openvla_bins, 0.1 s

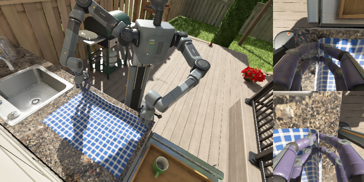R -437 -26 1095, -6 61 79, 52 -66 54, 0, tips 22 -9 177, 22 11 177, -22 10 177, -22 -8 176. L 59 228 937, -14 70 70, -50 55 -66, 1, tips 22 9 177, 22 -12 178, -22 -9 177, -22 10 177. Camera 864, 14 -71 -69

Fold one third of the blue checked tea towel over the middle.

123 130 115 136 132 125 0 128 128 128 128 128 128 128 128 128 128 128 128 123 130 116 128 128 128 0 128 128 128 128 128 128 128 128 128 128 128 128
